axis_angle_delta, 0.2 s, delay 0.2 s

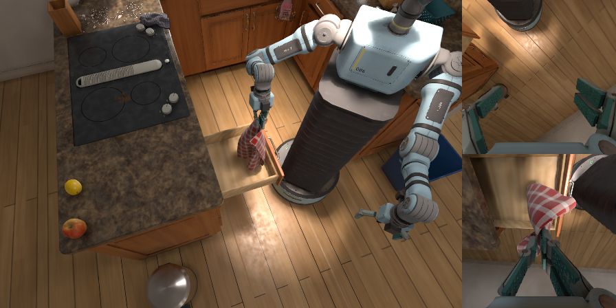R 356 -315 1083, 24 14 -96, -70 71 -7, 7. L 552 212 1078, 0 0 -100, 0 100 0, 120. Camera 923 -159 1970, -39 -20 -90, -45 89 0

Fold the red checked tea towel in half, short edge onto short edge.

right position: 0.0 0.0 0.0; gripper: 0.5
left position: 0.0 0.0 0.0
